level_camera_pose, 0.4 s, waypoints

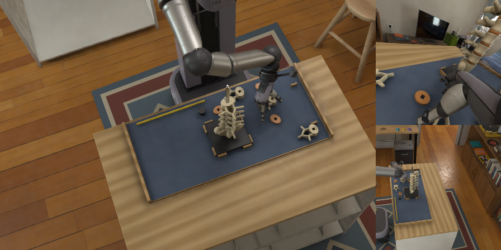R 176 1633 827, 34 89 -31, -68 0 -73, 60, tips 13 -10 103, 13 88 104, 5 37 63, -8 34 56. Base. Camera 2475, -7 90 43, 100 7 0
R544908457534589469432500427060t500500500i500500500m500500500r500500500 B500500500

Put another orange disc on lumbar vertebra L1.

R547914454534589469432500427032t500520487i499480487
